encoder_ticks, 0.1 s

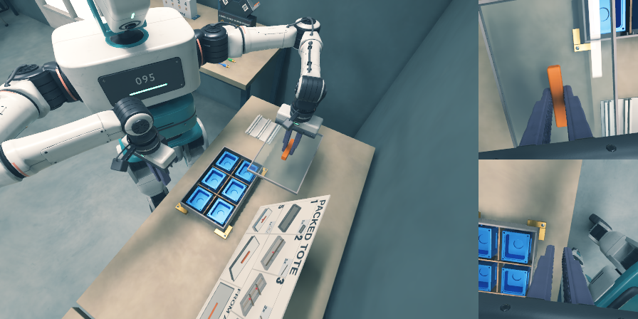R joints 104 26 -92 125 -78 86 -23, 306 -58 1025, 0 0 -100, -86 -51 0, 13. L joints 92 79 -89 120 91 -92 -18, 372 364 990, 1 1 -100, -85 -53 -1, 17. Torso joints 408. Base. Camera 694 -44 1629, -47 30 -83, 48 87 4
3228,2340,997,3465,1165,3026,1791,13,3095,2949,1036,3409,3085,999,1848,17,408,0,0,2048

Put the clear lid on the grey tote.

3228,2340,997,3465,1164,3026,1791,13,3088,2940,1048,3511,3100,995,1954,0,408,0,0,2048
